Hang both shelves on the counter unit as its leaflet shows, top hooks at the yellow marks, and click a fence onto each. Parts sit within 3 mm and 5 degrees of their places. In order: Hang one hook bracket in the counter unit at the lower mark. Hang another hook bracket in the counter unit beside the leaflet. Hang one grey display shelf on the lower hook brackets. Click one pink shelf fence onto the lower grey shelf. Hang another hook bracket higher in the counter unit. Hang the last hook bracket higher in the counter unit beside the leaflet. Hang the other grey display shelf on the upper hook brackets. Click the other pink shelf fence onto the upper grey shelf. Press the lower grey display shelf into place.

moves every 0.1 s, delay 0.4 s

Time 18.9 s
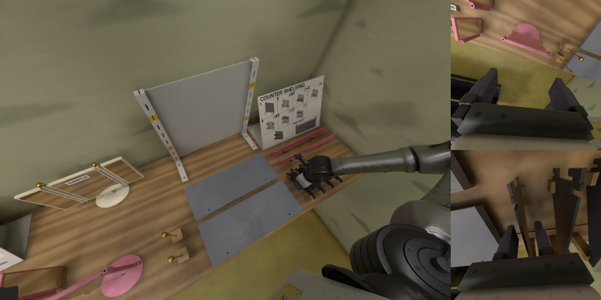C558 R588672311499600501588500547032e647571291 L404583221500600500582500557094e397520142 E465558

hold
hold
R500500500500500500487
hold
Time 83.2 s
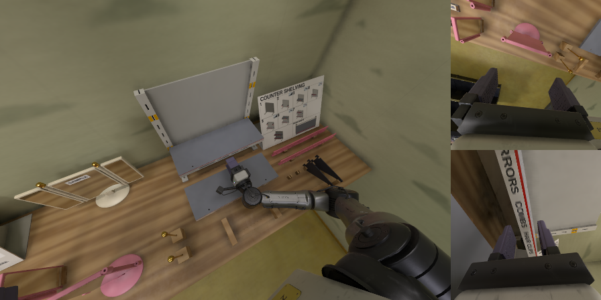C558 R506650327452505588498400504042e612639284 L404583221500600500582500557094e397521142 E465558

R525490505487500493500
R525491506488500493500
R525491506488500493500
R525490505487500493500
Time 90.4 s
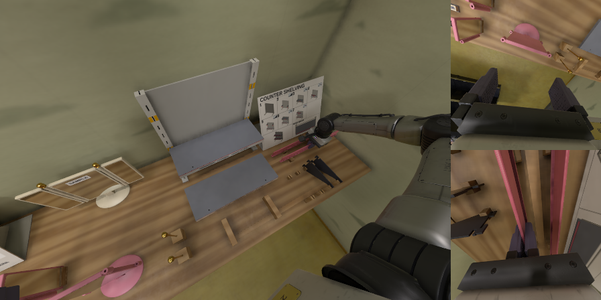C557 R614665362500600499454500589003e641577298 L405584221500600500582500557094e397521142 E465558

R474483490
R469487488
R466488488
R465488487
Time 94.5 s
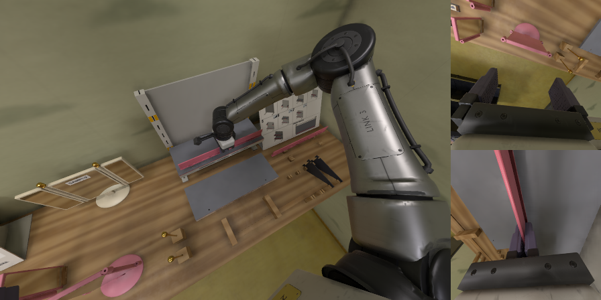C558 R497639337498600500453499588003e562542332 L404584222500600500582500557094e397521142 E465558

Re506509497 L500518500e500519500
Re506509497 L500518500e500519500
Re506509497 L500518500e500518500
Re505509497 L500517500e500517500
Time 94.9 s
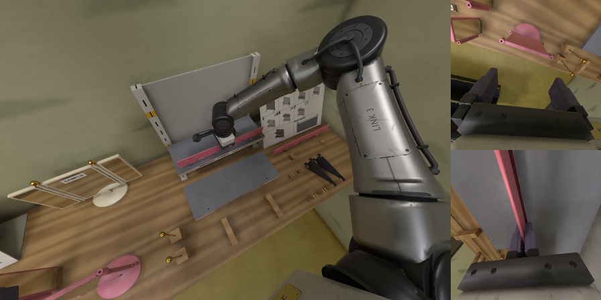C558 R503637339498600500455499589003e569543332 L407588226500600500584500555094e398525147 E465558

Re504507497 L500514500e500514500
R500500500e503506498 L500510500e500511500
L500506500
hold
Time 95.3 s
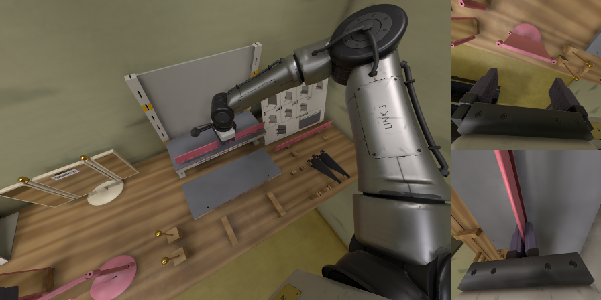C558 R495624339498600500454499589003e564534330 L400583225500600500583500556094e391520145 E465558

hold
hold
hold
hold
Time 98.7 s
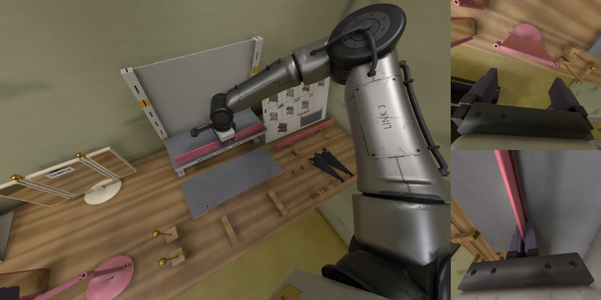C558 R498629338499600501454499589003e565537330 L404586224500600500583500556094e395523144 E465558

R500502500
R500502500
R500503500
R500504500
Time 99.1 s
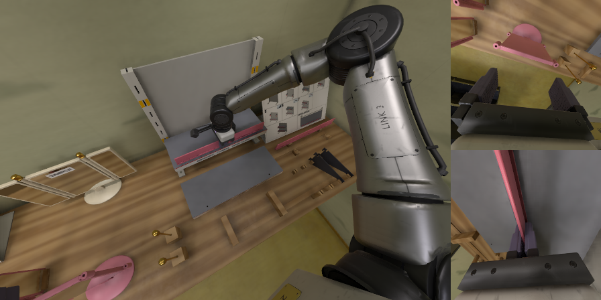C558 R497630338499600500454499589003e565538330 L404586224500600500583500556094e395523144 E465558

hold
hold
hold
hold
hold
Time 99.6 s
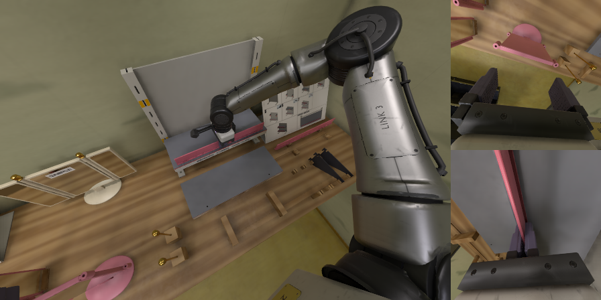C558 R497630338499600501454499589003e565538330 L404586224500600500583500556094e395523144 E465558

hold
R500505500
hold
R500506500
R500507500
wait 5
R500505500
R500504500
R500502500
R500501500
R500500500
R501499500
R500498499
R500498499
hold
hold
hold
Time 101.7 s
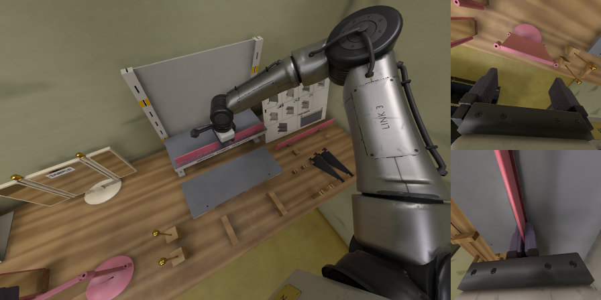C558 R498630338499600500454499589003e565538330 L404586224500600500583500556094e395523144 E465558

hold
hold
hold
R500499501500500500525
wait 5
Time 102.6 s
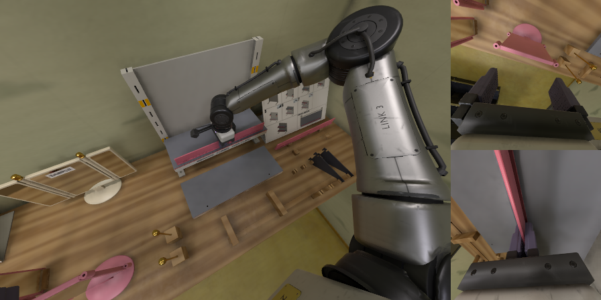C558 R497630338499600500454499589009e565538330 L404586224500600500583500556094e395523144 E465558

hold
hold
R500499500 L500498500
R500493500e500494500 L500493500e501493500
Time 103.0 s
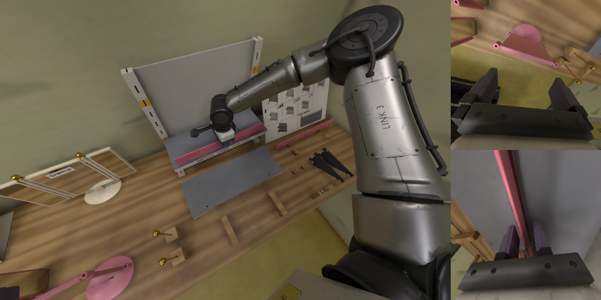C558 R497630338499600500454499589028e565538330 L404586224500600500583500556094e395523144 E465558

R500485500e500485500 L500485500e500485500
R499477500e500478500 L500477501e500478500
R500473500e501475499 L500473501e501476500
R500473500e501476499 L500473500e502477499
R500478500e500479500 L500478500e501479499
R500481500e499481500 L500481500e500480500
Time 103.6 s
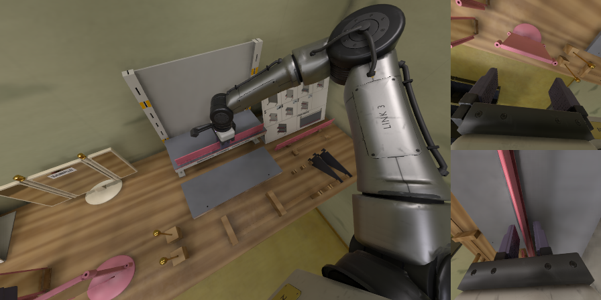C558 R494624337499600500452499588028e562532331 L403581221500600500582500558094e396517141 E465558

R500481500e499481500 L500482500e500481500
R500482500e499481500 L500482500e500481500
R500482500e499481500 L500481500e500481500
R500484500e499483501 L500484500e499482500
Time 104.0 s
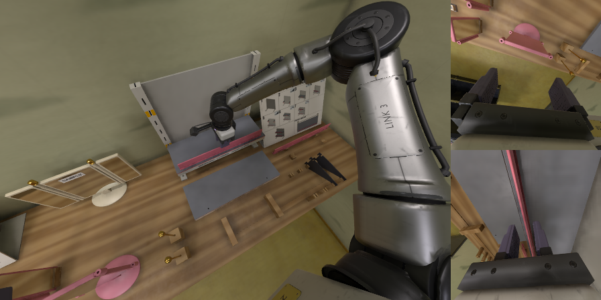C559 R498628336499600500456499590028e566536327 L402584224500600500584500554094e392522144 E465558

R500491500e498488502 L500491500e498487501
hold
hold
hold
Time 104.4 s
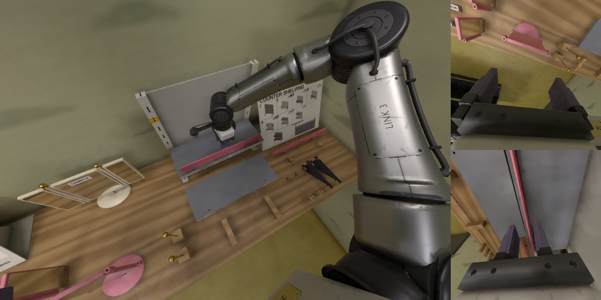C558 R495627342499600500454499589028e564536334 L402584228500600500583500556094e394522148 E465558

hold
hold
R501499500
R502498502501501500500
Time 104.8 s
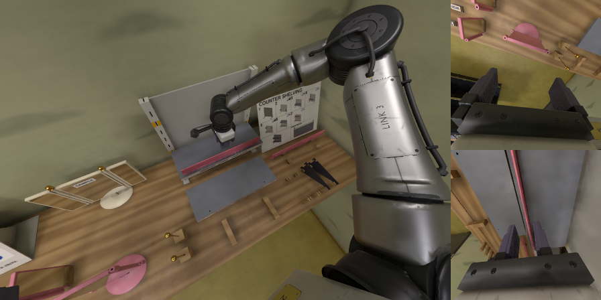C558 R494627335499600500454499589028e562535327 L400583221500600500583500556094e391520141 E465558

R505497505501502500500
R509496508502504499500
R514494510502505499500e509492497
R517491513503506500500
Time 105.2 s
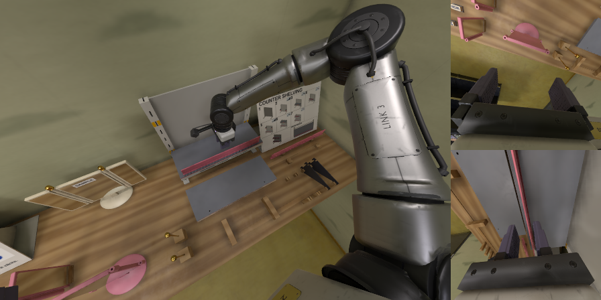C558 R495626335499600501455499589028e562534327 L400583221500600500583500556094e391520141 E465558

R520490515504508500500e515488494
R524489516504510500500e517486492
R528487518504511500500e520485491
R532485519504512500500
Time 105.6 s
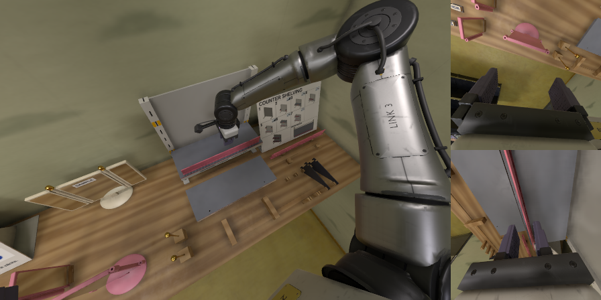C558 R500624339500600504461496592028e567531326 L400583221500600500583500556094e391520141 E465558

R535485518505513501500e526485489
R538485517505515501500e527484486
R541485516504516502500e529486485
R544486514504517502500e533488484
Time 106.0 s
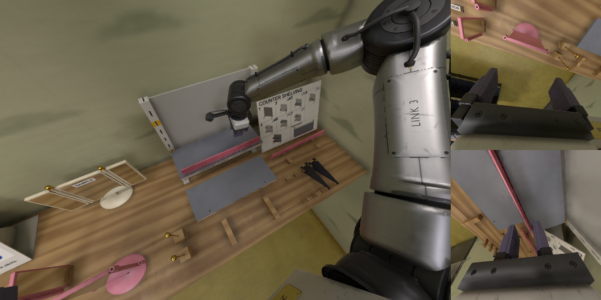C558 R514617348501599511479489597028e576526322 L400583221500600500583500556094e391520141 E465558

R545487512504517503500e534490482
R546490509503518504500e534492481
R548493505503518503500
R551496502502518503500e534496478
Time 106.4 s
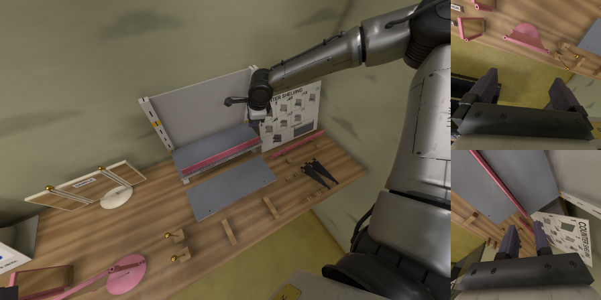C558 R529612354501599517501483599028e589520316 L400583221500600500583500556094e391520141 E465558

R553500498501519502500
R554503495501518501500e530498477
R554507491501517499500
R554510488500516498500
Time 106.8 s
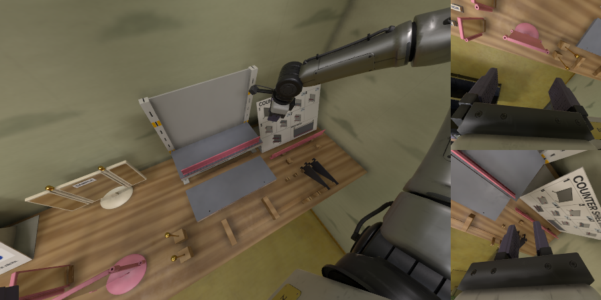C558 R550609357500598521528480594028e604518307 L400583221500600500583500556094e391521141 E465558

R554512484499516498500
R553513481498515498500e521500478
R551514477498515497500e521502478
R548516474497515498500e521504479
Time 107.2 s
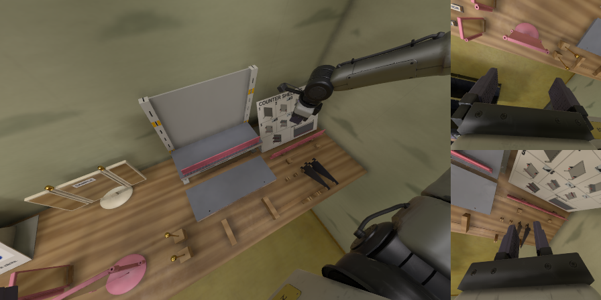C558 R573611354505598521551479583028e617517297 L400583221500600500583500556094e391520141 E465558

R544518472497514499500e521506479
R540520471497513499500e521509479
R534522471497512500500e521513480
R528523472497511502500e521516481
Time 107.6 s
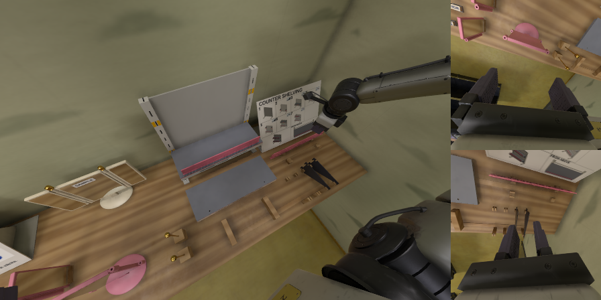C558 R595617344511598516568480570028e627518287 L400583221500600500583500556094e391520141 E465558

R523524475497510503500e521519483
R517525479498509503500e520522485
R511525482498507503500e517524488
R505524485498505503500e515524491
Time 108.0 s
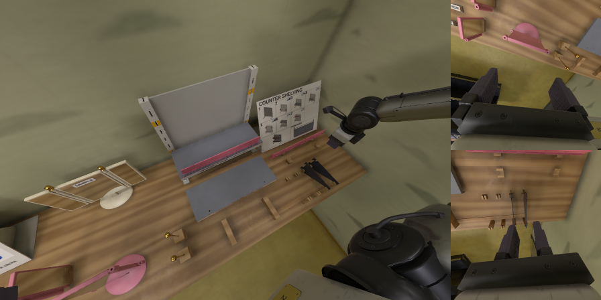C558 R610627332512599510580484557028e636524278 L400583221500600500583500556094e391520141 E465558

R502523488498504503500e513524493
R500523490499503503500e511523495
R498522491499502503500e509522497
R496520493499501503500e507520498
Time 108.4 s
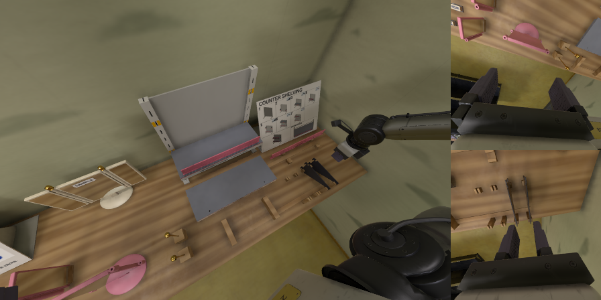C558 R616637324508600506587490549028e643534273 L400583221500600500583500556094e391520141 E465558

R495518494499501502500e505519499
R494516494498501502500e505518500
R494514495499500502500e504515500
R494512497499500502500
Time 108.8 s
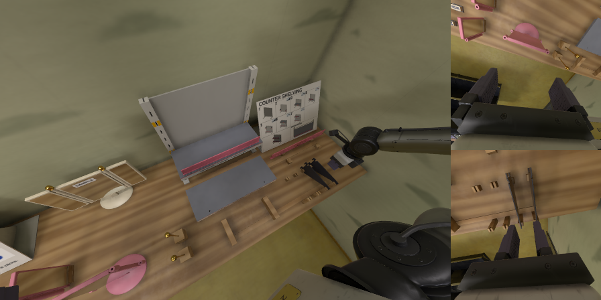C558 R615647320504600504589495546028e647544271 L400583221500600500583500556094e391520141 E465558

R495511497e502512501
R496508498
R496507498500499501500e501508500
R497505499
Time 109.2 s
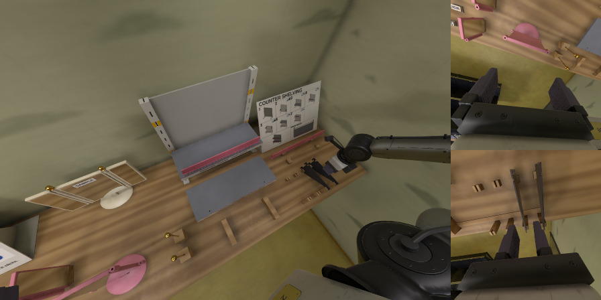C558 R612654318500600502589499545028e649550272 L400583221500600500583500556094e391521141 E465558

R499502499
hold
R500501500
hold
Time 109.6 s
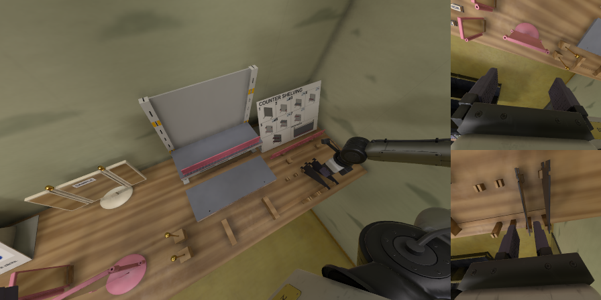C558 R611657317499600501589500546028e649553272 L400583221500600500583500556094e391520141 E465558

R500500500
hold
R500502500
R500506500
R500511500
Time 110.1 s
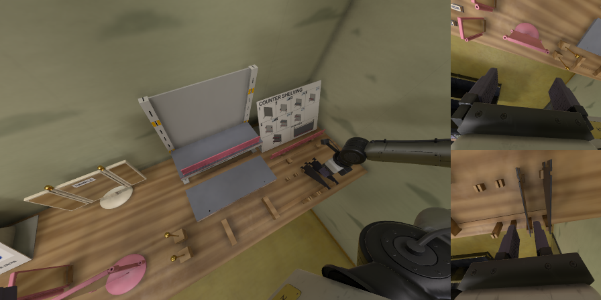C558 R611656317499600501589500546028e649553272 L400582221500600500583500556094e391520141 E465558

R500515500
R500518500
R499521500
R499522501
R500522500
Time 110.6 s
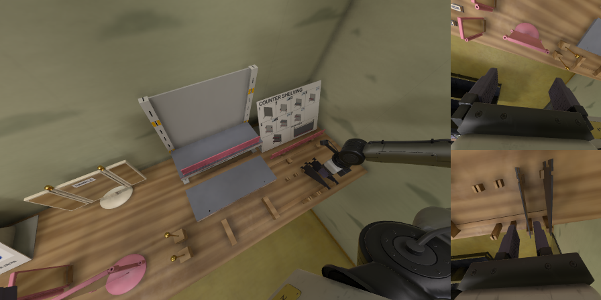C558 R611660317499600501589500546028e648555275 L400582221500600500583500556094e391520141 E465558

R501520499499501500500
R500519499
R500515500500500501500
R500512499
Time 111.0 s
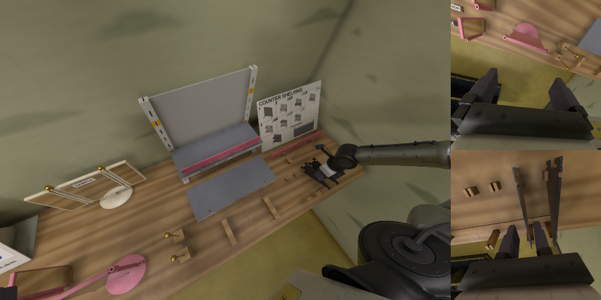C558 R611670317499600501589500546028e646560281 L400582221500600500583500556094e391520141 E465558

R501507499
hold
hold
hold
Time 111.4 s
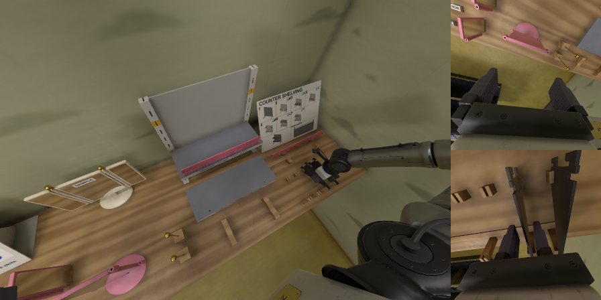C558 R611676317498600500589501545028e644563285 L400582221500600500583500556094e391520141 E465558

hold
R500500500500500500472
hold
hold
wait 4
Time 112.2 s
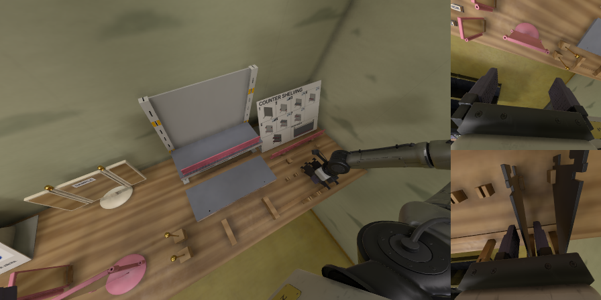C558 R611678317499600500589501545028e644563285 L400582221500600500583500556094e391520141 E465558

R499500500
hold
hold
hold
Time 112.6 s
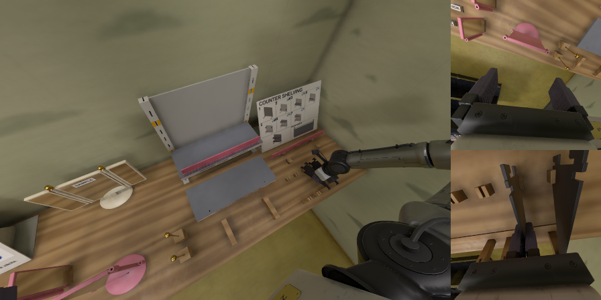C558 R611678317499600501589501545003e644563285 L400582221500600500583500556094e391520141 E465558

R499499500
R499493500
R499486500500500500500
R499477500e508490484
R499471500
R498466500500500500500
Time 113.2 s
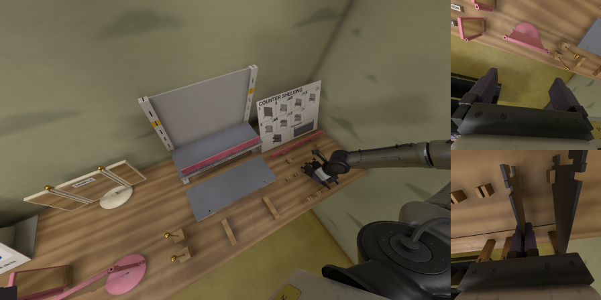C558 R611676317499600501589501546003e644563285 L400582221500600500583500556094e391520141 E465558

R497463500
R491463500
R485466500
R479471501
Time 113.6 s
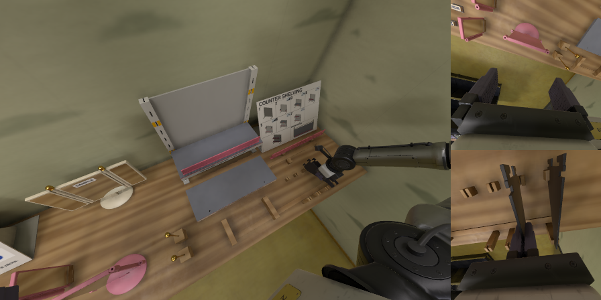C558 R610663317499600500589500545003e648558277 L400583221500600500583500556094e391520141 E465558

R474475502
R469479502
R465481502e497510510
R465482503
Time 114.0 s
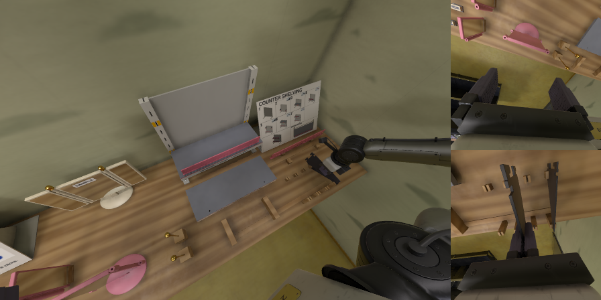C558 R604651317499600501589500545003e650553271 L400583221500600500583500556094e391520141 E465558

R465482503
R465481503
R464480503
R464479503500500500500
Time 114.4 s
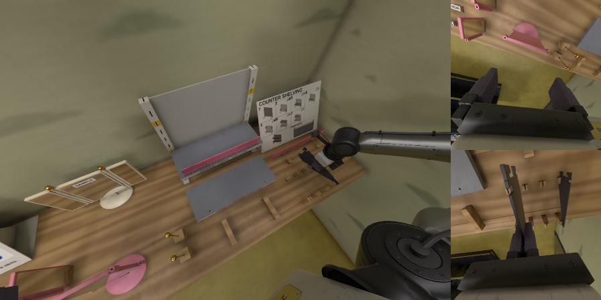C558 R590642318500600500589500545003e648556275 L400583221500600500583500556094e391520141 E465558

R464479503
R465480503
R465480503
R464480502
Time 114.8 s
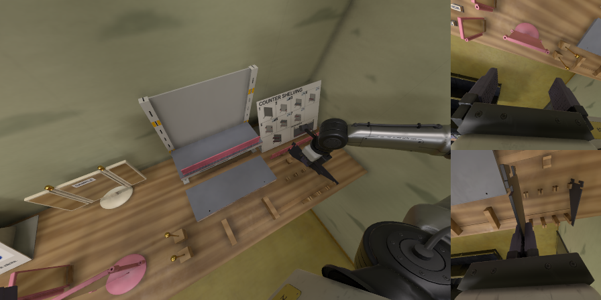C558 R573632319500600500589500545003e645561284 L400583221500600500583500556094e391520141 E465558

R463481502
R463484501
R463486500
R462487500e467510531
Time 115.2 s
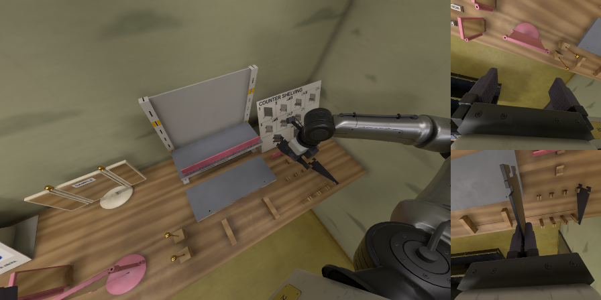C558 R559624320500600500589500545003e637567296 L400583221500600500583500556094e391520141 E465558

R461489501
R461491502
R461494501
R460495502
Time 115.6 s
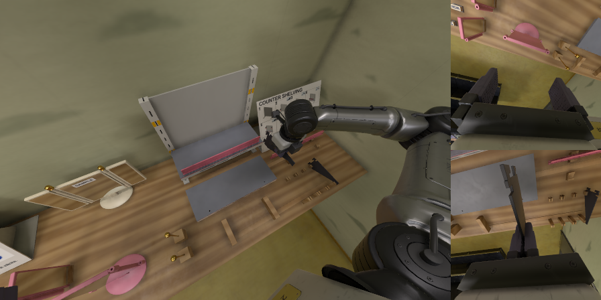C558 R543618320500600500589500545003e625573309 L400583221500600500583500556094e391520141 E465558

R460494502
R460494502
R461495502
R461496502
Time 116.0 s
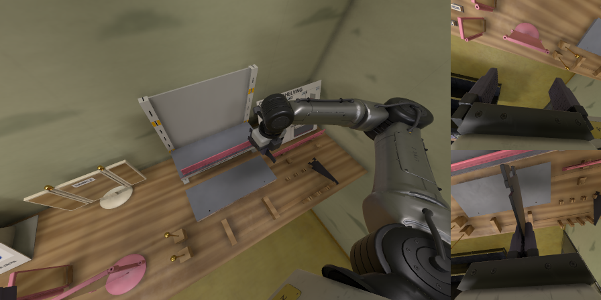C558 R529616322500600500589500545003e611578322 L403584222500600500583500556094e394521142 E465558

R461495502
R461494501
R461494501
R461495501
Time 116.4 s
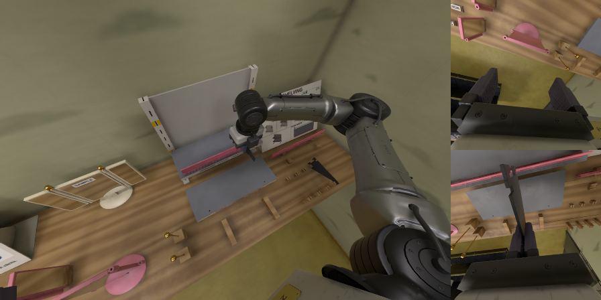C558 R512614323500600500589500546003e593580329 L403584222500600500583500556094e394521142 E465558

R460495501
R460495501
R459495501
R459495501
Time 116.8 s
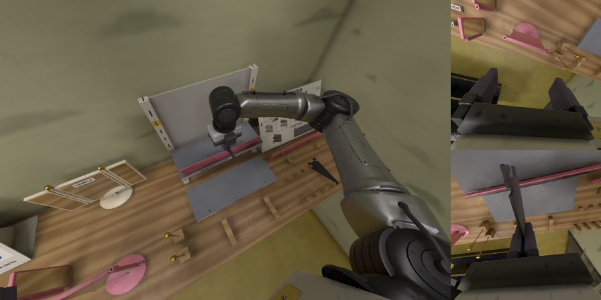C558 R492612324500600500589500545003e575581333 L403584222500600500583500556094e394521142 E465558

R460495501
R461494501
R461494502
R463494502e466490493
